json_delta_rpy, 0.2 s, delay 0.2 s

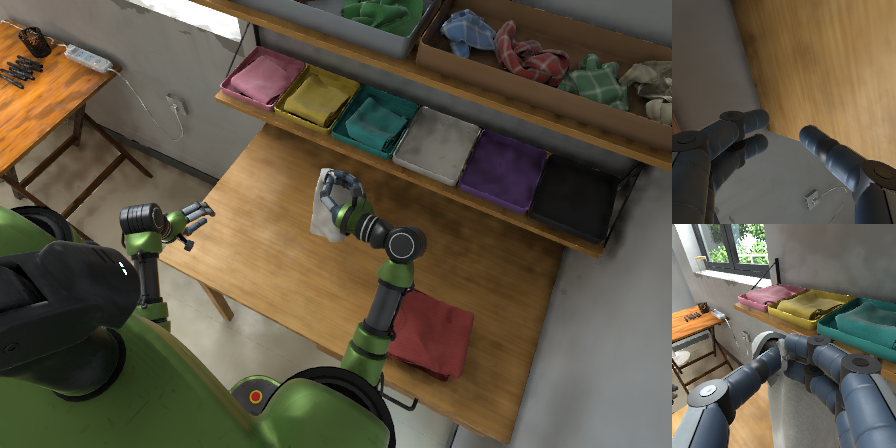R 574 26 1214, 66 73 -17, 74 -67 0, 0, tips 0 -7 146, 12 9 148, -12 6 147. L 447 370 972, 80 -17 -57, -49 34 -80, 24, tips 0 21 145, 12 -20 146, -12 -20 147. Base. Camera 55 -238 2017, 45 22 -86, 46 -89 1

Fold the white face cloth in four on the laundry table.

{"right": {"position": {"x": -0.7, "y": 0.3, "z": 0.3}}, "left": {"position": {"x": -0.5, "y": 0.2, "z": 0.2}}, "base": {"forward": -24.3, "left": 23.5, "turn_left": 0.0}}
